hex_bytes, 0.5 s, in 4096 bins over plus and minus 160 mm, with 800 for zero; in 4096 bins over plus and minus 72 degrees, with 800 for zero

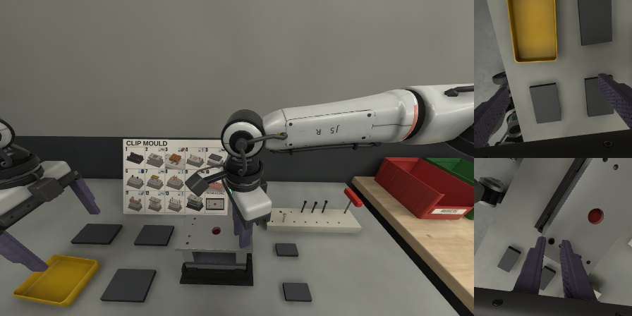R 11 351 226, 0 100 0, -38 0 93, 22. L -397 347 229, 0 100 0, 3 0 100, 128. Base. Camera 526, 0 51 86, 100 0 0

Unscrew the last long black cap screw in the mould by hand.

8077F485F8007FF81DD3F800800800800800800000800800800
